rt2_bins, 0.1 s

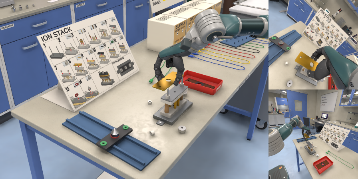R 447 -294 177, 3 0 -100, 99 -16 3, 39, tips 15 19 124, 23 73 126, 6 72 125, -10 42 56, -22 42 51. Base. Camera 167 528 636, 38 -78 -50, -90 -44 0

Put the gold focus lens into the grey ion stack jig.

0 128 113 128 128 128 128 191 128 128 128 128 128 128 128 128 128 128 128 128 128 128 128 128 128 128
